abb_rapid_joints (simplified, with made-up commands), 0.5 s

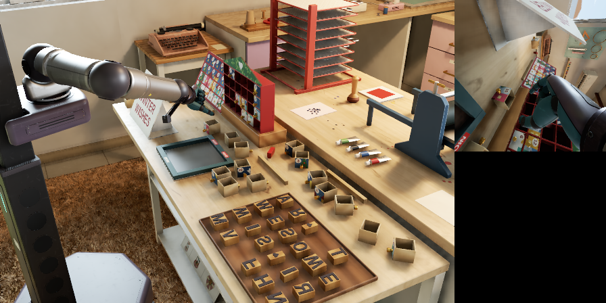R joints 84 86 65 109 -53 7 -108, 558 -141 98, 75 -18 -64, 24 97 0, 38, tips 15 10 125, 15 83 125, 7 44 75, -10 40 66, -21 40 59. Torso joints 756. Base. Camera -401 -1379 788, 57 67 -49, 75 -66 -3
MoveAbsJ [84.1,85.6,65.1,109.0,-52.7,7.4,-107.6], v10, fine, tool0;
g_MoveTo 38.0;
Set_thumb [14.8,10.2,124.6];
Set_index [15.1,82.8,125.4];
Set_middle [6.5,43.6,74.7];
Set_ring [-9.9,40.0,66.2];
Set_little [-21.2,39.5,59.3];
Set_torso [755.7];
Set_base [0.0,0.0,0.0];

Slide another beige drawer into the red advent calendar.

MoveAbsJ [83.1,88.7,63.2,107.3,-54.2,6.2,-109.0], v50, fine, tool0;
g_MoveTo 38.2;
Set_thumb [14.7,10.7,124.5];
Set_index [15.1,83.0,125.4];
Set_middle [5.7,43.4,74.7];
Set_ring [-9.9,40.1,66.3];
Set_little [-20.9,39.7,59.0];
Set_base [0.0,-0.1,0.0];
